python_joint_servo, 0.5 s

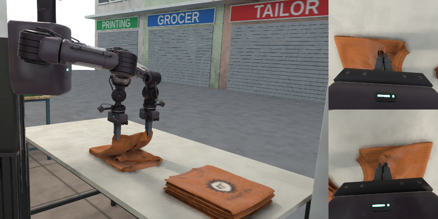R joints 82 -7 -105 88 -75 -7 152, 337 115 134, -2 2 -100, -54 84 3, 4. L joints 86 40 -107 90 -72 -3 -7, 493 212 135, -2 2 -100, 54 -84 -3, 4. Torso joints 838. Base. Camera 384 -1268 524, 12 98 -18, 99 -12 5
right.servo_j([1.425, -0.124, -1.830, 1.533, -1.302, -0.121, 2.653])
right.gripper.move(0.004)
left.servo_j([1.500, 0.694, -1.860, 1.565, -1.264, -0.056, -0.123])
left.gripper.move(0.004)
torso.move(0.838)
base.move(0.000, 0.000, 0.000)

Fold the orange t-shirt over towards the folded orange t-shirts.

right.servo_j([1.364, 0.050, -1.859, 1.575, -1.169, -0.125, 2.504])
right.gripper.move(0.000)
left.servo_j([1.459, 0.464, -1.915, 1.332, -1.296, -0.019, -0.108])
left.gripper.move(0.006)
torso.move(0.837)
